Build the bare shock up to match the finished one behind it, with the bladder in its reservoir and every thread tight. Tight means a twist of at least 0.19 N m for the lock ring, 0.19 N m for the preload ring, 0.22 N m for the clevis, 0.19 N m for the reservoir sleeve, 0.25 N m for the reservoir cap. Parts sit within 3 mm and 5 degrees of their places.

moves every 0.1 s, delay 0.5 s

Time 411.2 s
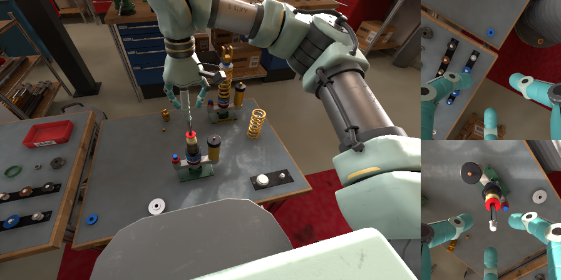C550 R484578342500600500416500445050t500467646i529516647m472516647e552537336 L390559284500600500596500472052t500534647i529483647m471483646e358525225 E487550

Rt500502499i496498499m504497499
Rt500501500i500500501m500499500
Rt500502500i498498499m503498499
R501501498t500499500i500500501m499501500
R501502497t500500501
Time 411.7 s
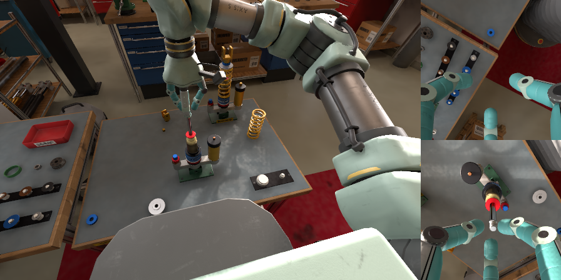C550 R484578342500600500416500445020t500482646i516509646m485509646e552537336 L390559284500600500596500472052t500534647i529483647m471483646e358525225 E487550

R501503497
R501504497
R502505498i500500499
R502505498t500500499
R502505498
R502505498
R502505499
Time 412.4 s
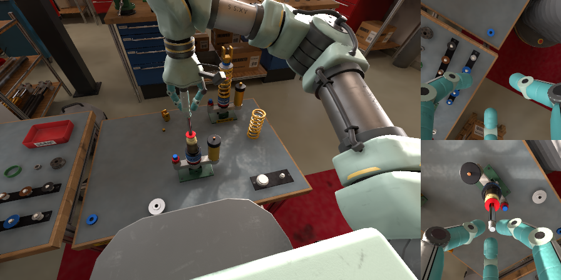C550 R484578342500600500416500445017t500484647i514508647m486508646e552537336 L390559284500600500596500472052t500534647i529483647m471483646e358525225 E487550

R502505499
R502505499
R502505499
R501506499
R501505499
